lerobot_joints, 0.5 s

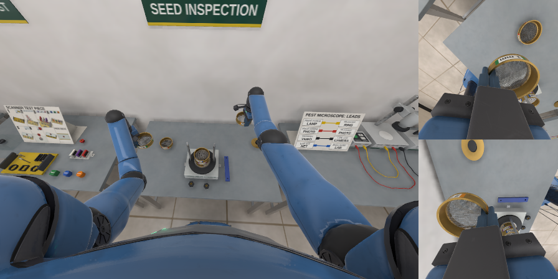R joints -2 57 34 0 -92 80, 724 -196 1082, 0 0 -100, -98 -21 0, 5. L joints 29 30 82 0 -112 16, 536 466 1061, 0 0 -100, 71 -71 0, 5. Torso joints 834. Base. Camera 104 5 1750, 58 4 -81, 6 -100 0
{"right_j1.pos": -1.7, "right_j2.pos": 57.3, "right_j3.pos": 34.4, "right_j4.pos": 0.0, "right_j5.pos": -91.7, "right_j6.pos": 79.5, "right_grip.pos": 5, "left_j1.pos": 28.8, "left_j2.pos": 29.5, "left_j3.pos": 82.4, "left_j4.pos": 0.0, "left_j5.pos": -111.9, "left_j6.pos": 16.2, "left_grip.pos": 5, "t1.pos": 834.1, "forward.pos": 0.0, "left.pos": 0.0, "turn_left.pos": 0.0}

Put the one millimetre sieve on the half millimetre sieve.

{"right_j1.pos": -1.7, "right_j2.pos": 57.0, "right_j3.pos": 35.0, "right_j4.pos": 0.0, "right_j5.pos": -91.9, "right_j6.pos": 79.5, "right_grip.pos": 0, "left_j1.pos": 21.5, "left_j2.pos": 15.9, "left_j3.pos": 99.0, "left_j4.pos": -0.2, "left_j5.pos": -115.2, "left_j6.pos": 30.9, "left_grip.pos": 0, "t1.pos": 834.2, "forward.pos": -0.1, "left.pos": 0.0, "turn_left.pos": 0.0}
